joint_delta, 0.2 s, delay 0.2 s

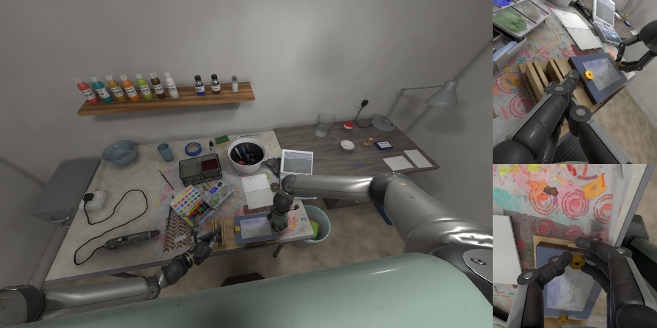R joints 49 38 -93 89 -59 -31 -60, 404 -201 45, 0 -1 -100, -97 -24 0, 15, tips 0 -13 142, 23 10 144, 0 21 147, -23 15 145. L joints 25 46 -105 91 33 1 161, 372 78 70, 56 -69 -47, -54 -73 43, 0, tips 0 -23 142, 23 -3 154, 0 -34 158, -23 -11 156. Torso joints 908. Base. Head -9 52. Camera 128 -13 888, 61 -9 -78, -15 -99 0

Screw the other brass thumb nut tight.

R424498618490468459933485t500510496i500497500m500486496r500494499 L500496501494497502504500t500486490i500494501m500518499r502497501 B500500500 E499500
